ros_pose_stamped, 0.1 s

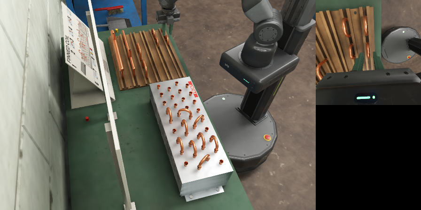R 309 -389 67, 0 0 -100, -94 35 0, 26. Base. Camera 1034 532 926, -37 -50 -78, -81 58 1
pose: {position: {x: 0.3093, y: -0.3888, z: 0.0672}, orientation: {x: -0.568, y: 0.823, z: -0.001, w: 0.000}}
gripper: {position: 0.0256}
base: {forward: 0.0000, left: 0.0000, turn_left: 0.000}

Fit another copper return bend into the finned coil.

pose: {position: {x: 0.3099, y: -0.3883, z: 0.0565}, orientation: {x: -0.569, y: 0.823, z: -0.001, w: 0.001}}
base: {forward: 0.0001, left: 0.0000, turn_left: 0.000}
